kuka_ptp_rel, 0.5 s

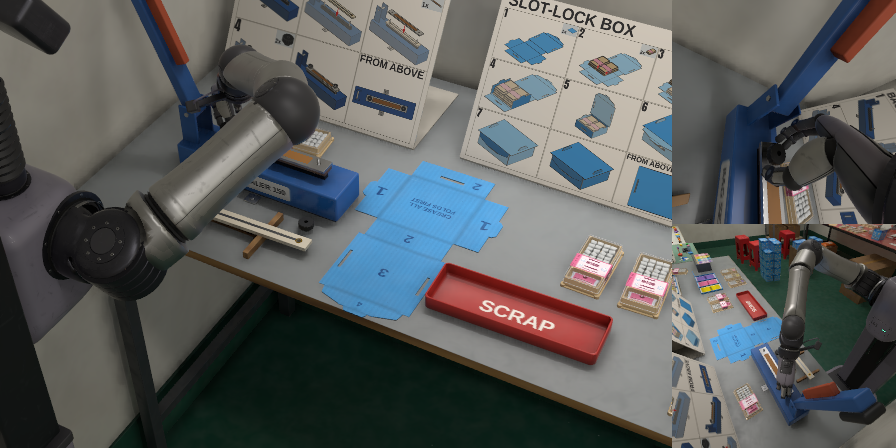R joints 120 28 51 95 -69 -30 7, 543 10 95, 0 -1 -100, 65 76 -1, 33, tips 12 16 104, 20 62 105, 6 62 105, -8 34 55. Torso joints 692. Camera -685 -938 1239, 64 38 -67, 49 -87 -3

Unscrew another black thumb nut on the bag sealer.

PTP_REL {A1 11.65, A2 -18.25, A3 -12.23, A4 4.12, A5 -16.38, A6 -3.84, A7 62.76}
GRIP(33.0)
